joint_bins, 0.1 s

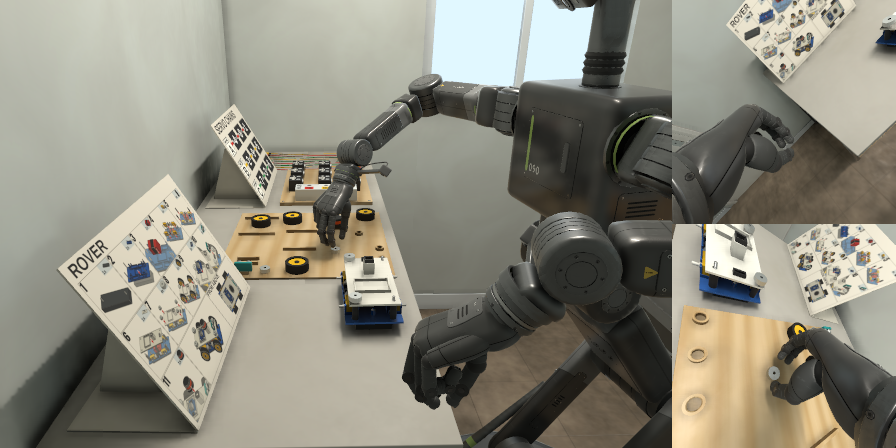R joints 94 77 -116 109 95 -31 -19, 413 -318 48, 0 0 -100, 72 69 0, 36, tips 15 21 124, 24 72 125, 6 72 125, -10 40 66, -21 39 60. L joints 117 85 -121 111 90 -48 0, 428 382 152, 0 0 -100, -91 42 0, 5, tips 15 -37 124, 24 -56 125, 6 -57 125, -10 -40 66, -22 -39 60. Torso joints 334. Base. Camera 641 809 551, -18 -91 -38, -98 20 0

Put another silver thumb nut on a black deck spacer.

125 126 127 126 128 132 127 75 128 130 128 128 126 128 128 126 128 128 128 128 128 128 128 128 128 128 128 128 128 128 14 128 128 128 128 128 128 128 128 128 128 128 128 128 128 128 128 128 128 128
